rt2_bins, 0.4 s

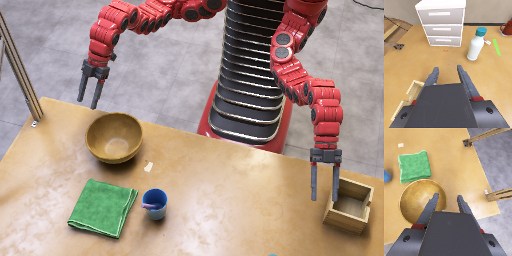R 694 -446 204, 56 -17 -81, -30 -95 -1, 48. L 821 347 201, 80 20 -57, 24 -97 0, 47. Camera 1541 176 1409, -56 -17 -81, -29 96 0

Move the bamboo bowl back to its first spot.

0 127 127 128 128 128 128 103 129 127 128 128 128 128 105
